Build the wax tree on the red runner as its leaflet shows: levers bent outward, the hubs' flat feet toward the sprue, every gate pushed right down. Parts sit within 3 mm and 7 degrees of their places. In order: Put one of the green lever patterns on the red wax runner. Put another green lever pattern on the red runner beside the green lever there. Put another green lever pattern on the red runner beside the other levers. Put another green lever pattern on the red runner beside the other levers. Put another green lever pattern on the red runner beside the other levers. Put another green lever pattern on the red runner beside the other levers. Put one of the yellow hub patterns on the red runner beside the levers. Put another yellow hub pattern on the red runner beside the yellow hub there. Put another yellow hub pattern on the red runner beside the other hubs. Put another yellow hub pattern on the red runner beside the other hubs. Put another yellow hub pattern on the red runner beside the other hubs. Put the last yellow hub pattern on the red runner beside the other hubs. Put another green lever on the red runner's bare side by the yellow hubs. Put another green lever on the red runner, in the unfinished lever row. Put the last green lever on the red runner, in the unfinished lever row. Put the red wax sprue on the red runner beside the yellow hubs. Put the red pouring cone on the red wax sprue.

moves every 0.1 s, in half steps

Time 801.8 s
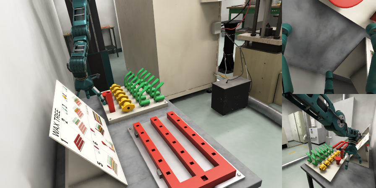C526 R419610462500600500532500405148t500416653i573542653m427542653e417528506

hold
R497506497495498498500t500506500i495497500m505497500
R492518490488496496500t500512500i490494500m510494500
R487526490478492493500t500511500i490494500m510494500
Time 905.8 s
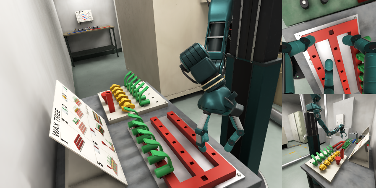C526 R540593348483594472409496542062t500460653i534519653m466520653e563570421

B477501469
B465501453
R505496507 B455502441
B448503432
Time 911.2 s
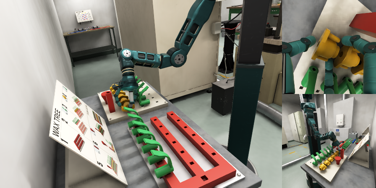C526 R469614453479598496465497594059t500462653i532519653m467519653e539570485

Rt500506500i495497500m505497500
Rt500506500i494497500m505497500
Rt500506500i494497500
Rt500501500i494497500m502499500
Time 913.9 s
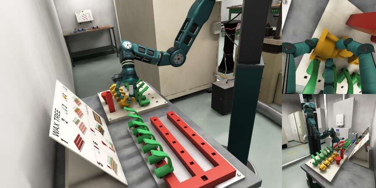C526 R472603452479598496465497594034t500470652i520511651m480511651e538569485

R556458444499500496500i482481488m515484490
R572470431i483481488m515484490
R579480427497500497500i483481488m514484490
R581488426495500498500i483481488m514484490
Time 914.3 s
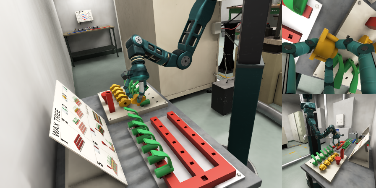C526 R486597438481598494465499594034t500470652i520511651m480511651e544572480

R579498428495500498500i483481488m514484490
R575512434495500498500i483481488m514484490
R564526443494500500500i484481488m513484490
R545534461i484481488m513484491
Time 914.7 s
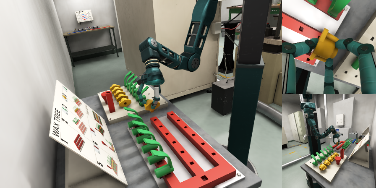C526 R499600426481598491465502594034t500470652i520511651m480511650e554575477

R522536481i484480488m513484491
R506526493i484480488m513484491
R500514500i485480489m512483491
Ri485480489m512483492
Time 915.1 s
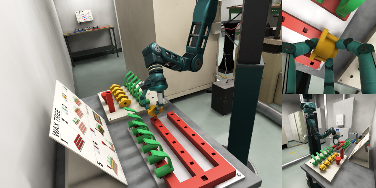C526 R502605423481598491465502594034t500470652i520512651m480511650e557576478

Ri485480489m512483492
R500498500i485480489m511483492
Rt500526488i485480489m511483491
Ri486480489m511483492
R500504500498498505500i486479489m511483492
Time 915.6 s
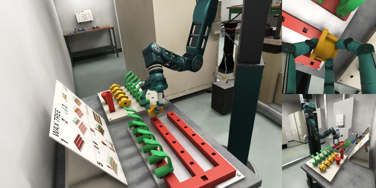C526 R502605423481598491465502594034t500470652i520512651m480511651e557577478

R500510500495498510500i486479489m511483492
R503512501i486479489m510483492
R502508499i486479489m510483492
R500506500i486479489m510482492
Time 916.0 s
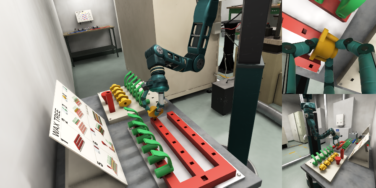C526 R502607423477597488464503593034t500470652i520512651m480511651e560578480

R498506501i486480489m510482492
R498508501i487480490m510482492
R500510500i487480490m509482492
R502512499i487480490m509482492
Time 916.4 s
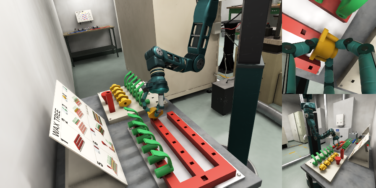C526 R502609423477597488464503593034t500470652i520512651m480511651e560578480

R503512501i487480490m509482492
R500512500i487480490m509482493
R498512501i487480490m509482493
R500512500i487480489m509482492
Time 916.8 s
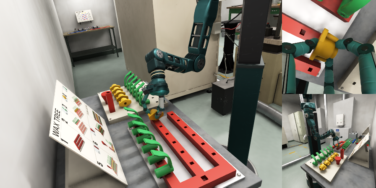C526 R502611423477597489464503593034t500470652i520512651m480511651e561578481

R500508500i487480490m509482493
R500504500i487480490m509482493
Ri486480490m509482493
Ri486480490m509482493
Ri486482490m510484493
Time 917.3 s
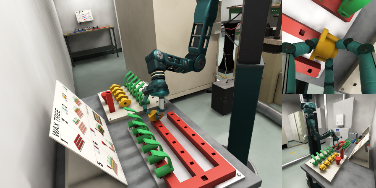C526 R502612423477597488464503593034t500471652i520512651m480511651e561578481

Rt500513495i493492496m505493497
R501500497t500499500i499500500m500500501
Ri501500500m499500500
R502500495t500499500i501501500m499501500
R502498493t500499500i502501500m498501500
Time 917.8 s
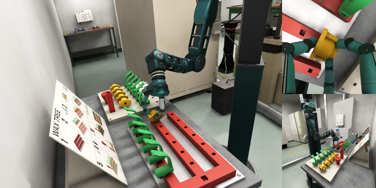C526 R502612423477597489464502593038t500467652i522512651m479512651e561578481

Rt500498500i503502500m497502500
R501498497498500501500t500491500i512507501m488507501
R503498497t500491500i515508501m486508501
Rt500495500i514508501m486508501
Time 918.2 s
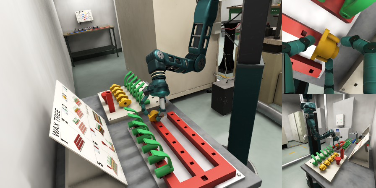C526 R503612422476596488464503593061t500459653i533519652m467519652e562578481

Rt500501500i505503500m495503500
Rt500502500i499500500m500500501
R497490503m502499500
R498474505502500499500m502499500
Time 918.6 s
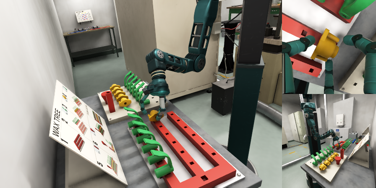C526 R503611422476596488464503593064t500460653i535520652m465520653e561578481

R495460510
R491452516504502499500
R479444529505504496500
R465436548507506495500
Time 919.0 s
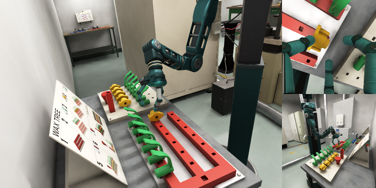C526 R501602426477597490465501594063t500460653i534520652m466520652e557577479

R448442565
R434456579503502501500
R427476584501500504500
R424492587498498505500
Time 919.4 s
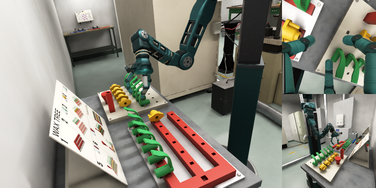C526 R486592443477597492467500594063t500460653i534520652m466520652e547573481

R424510585497496508500
R424526585498496511500
R429538577499498515500
R439544569500500517500
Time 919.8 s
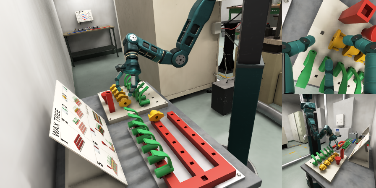C526 R473597458471595490465499594063t500460653i534520652m466520652e542572489

R452538553499500515500
R467530536500500511500
R481518518501500508500
R494508507
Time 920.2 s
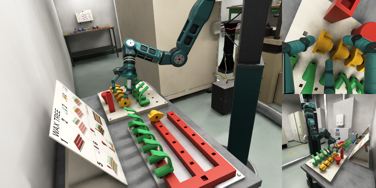C526 R465603467462592489465496594063t500460653i534520652m466520652e542572492

hold
hold
R503502501
R513510501499500498500
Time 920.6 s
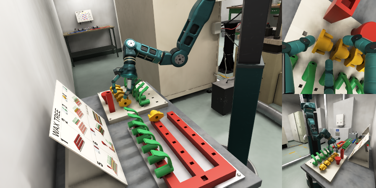C526 R465603467462592490465496594063t500460653i534520652m466520652e542572492

R520522503497500497500
R511534502
R497542497500500500500
R488542496501500502500
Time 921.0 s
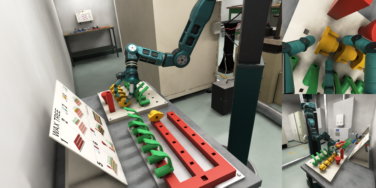C526 R467611466463592489465497594063t500460653i534520652m466520652e545574493

R486536497
R492520501
R496506501
hold
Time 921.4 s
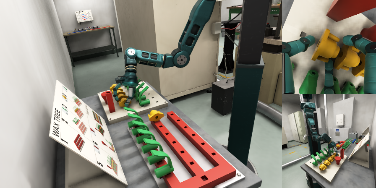C526 R465615466463592489465497594063t500460653i534520652m466520652e545573493

hold
Rt500503500i498499500m502499500
Rt500505500i496498500m504498500
Rt500505500i496498500
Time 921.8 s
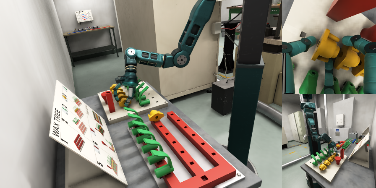C526 R465614466463592489465497594057t500464653i532519652m468519652e545573493

Rt500505500i496498500m504498500
Rt500505500i496498500m504498500
Rt500505500i496498500m504498500
Rt500505500i496498500m504498500
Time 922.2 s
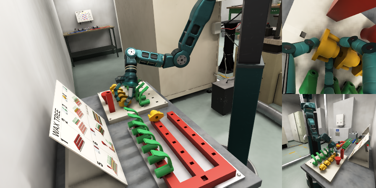C526 R465614466463592489465497594046t500470652i528516652m472516652e545573493

Rt500505500i496498500m504498500
Rt500505500i496498500m504498500
Rt500499500i496497500m499500500
Ri495497500
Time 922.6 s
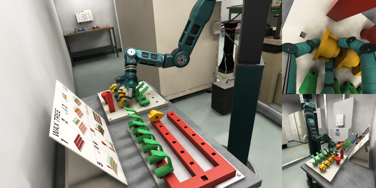C526 R465614466462592489465497594043t500471653i525515653m473516653e545573493

R501500502t500506498i494496498m507496498
R499500503t500516494i484490492m518489492
Rt500524490i474485485m528484486
R499500503t500525489i473485484m528484485
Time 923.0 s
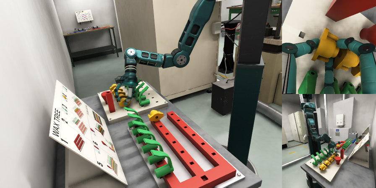C526 R464615467462592489465497594035t500472652i522513651m478512651e545573493

Rm525486486
Ri476485486m522487488
Ri476485486m521488488
Ri476485486
Ri476485486m521487488
Ri477485486m521487488
R503496501i477484486m521487488
R503486501i477484486m521487488
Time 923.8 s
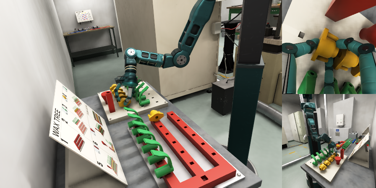C526 R464615467462592489465497594034t500472653i521512651m479512651e545573493

R503474501i477484486m521487488
R503464501i477484486m521487488
R504460499t500525488i478483486m521487488
R511450489501498497500i478483486m521487488
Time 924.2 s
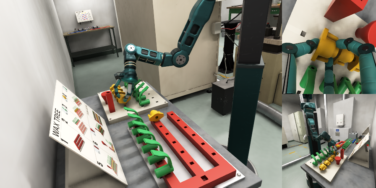C526 R465608467462592489465497594034t500472652i521512651m479512651e544573493

R520444475502496493500i478483486m520487488
R538442453502496489500i478483486m520487488
R552444435504498488500i479482486m520487488
R563454420506502489500i479482486m520487488
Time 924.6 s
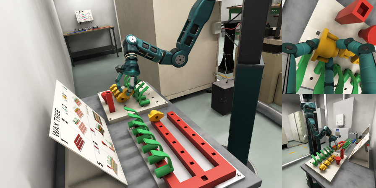C526 R472597458468594490463498593034t500472652i521512651m479512651e542572489

R567464414509504495500i479482486m520486488
R569476411506506500500t500523490i482483488m517488490
R569484411506506504500t501519493i487486492m512491494
R569492411504508505500i487485492m511491494
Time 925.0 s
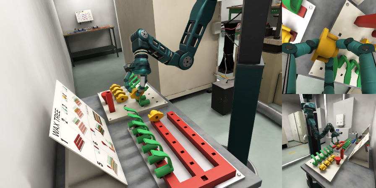C526 R486591441469595496467493594034t500472652i521512651m479512651e547573480

R570500410501508508500i487485492m511491494
R569510411497506510500i487485492m512491494
R564518415495502508500i487485492m512491494
R554526428490500508500i488485492m511491494
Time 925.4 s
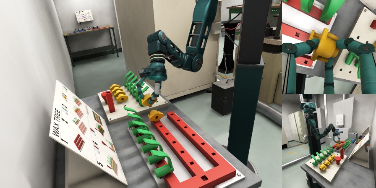C526 R498592424464593498471491595034t500472652i521512651m479512651e557576475

R544534442488498509500t501520492i486484491m513490494
R535544452488494507500t501523490i484482489m515488492
R527552459487492505500t501525489i481481487m518487490
R516548475491496504500t501526488i480480486m519486489
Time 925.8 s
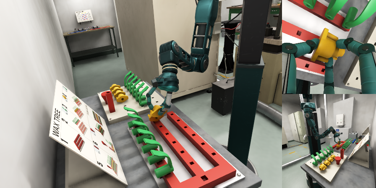C526 R507600412459591490469496595034t500472652i521512651m479512651e565578477

R506538489494498502500t501526488i480480486m518486489
R501520497t501526488i480480486m518487490
Rt501522490i484482489m514489492
Rt501522490i485482489m513489492
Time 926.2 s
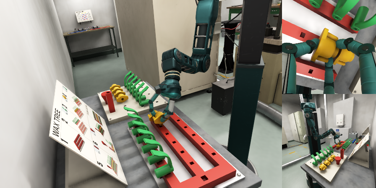C526 R508607410458590487468499595034t500473652i521512651m479512651e568579479

Rt501522490i484481489m513489493
R500500500t501520492i487483491m510491495
R500502500501500504500t501519493i488483492m509491496
R500506500501500508500t501519492i488483491m509491495
R500506500t501519492i488483491m509491495
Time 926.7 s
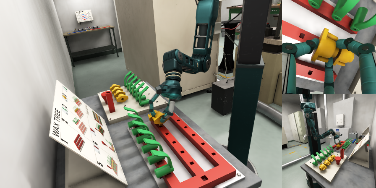C526 R508607410456589487468498595035t500472652i521512651m479512652e569579480

R500506500t501519492i488483492m509491495
R500508500t501519492i488483492m509491495
R500512500t501519492i488483492m509491495
R500512500t501519492i488483492m509491495
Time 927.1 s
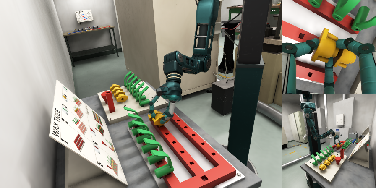C526 R508609410455589487468498595034t500472652i521512651m479512651e569580480

R501512502t501519492i488483491m509491495
R500512500t501519492i488483491m508491495
R500512500t501519492i488483491m508491495
R500510500t501519492i488484491m508490495
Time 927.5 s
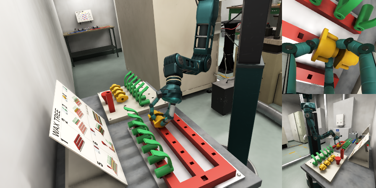C526 R508612410455589487468498595035t500472652i521512651m479512651e570580481

R500508500t501519492i488484491m508490495
Rt501519492i488484491m508490495
Rt501521491i486482490m510489494
Rt501523490i483481488m513488493
Rt501523491i481485489m514489493
Rt500510496i492492496m506494497
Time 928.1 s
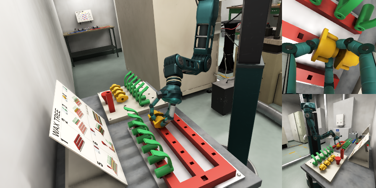C526 R508612410455588487468498595034t500473652i521512651m479512651e570580481

R502502499t500499500i501500500m499500500
R501500497t500499500m499501500
Rt500498500i502501500m498501500
R501498497i502501500m498501500
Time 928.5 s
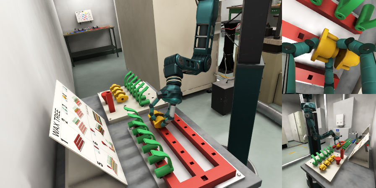C526 R508612409455588487468498595038t500470652i522513651m477513651e570580481

Rt500497500i504502500m497502500
Rt500490500i511507500m490506500
Rt500490500m488507500
Rt500494500i508505501m492505501
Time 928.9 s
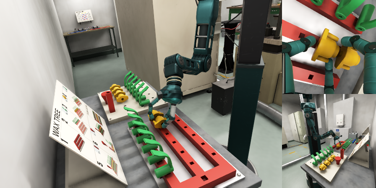C526 R508612409455588487468498595060t500460652i532519652m467519652e570580481

Ri503502501m497502501
hold
R501488502
R503474503501502497500
R504464505
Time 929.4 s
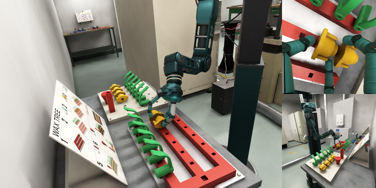C526 R508609409456589487468498595063t500460652i534520653m466520653e569580480

R502462510500500496500
R491462521502500495500
R476464533502500495500
R458466546504500494500
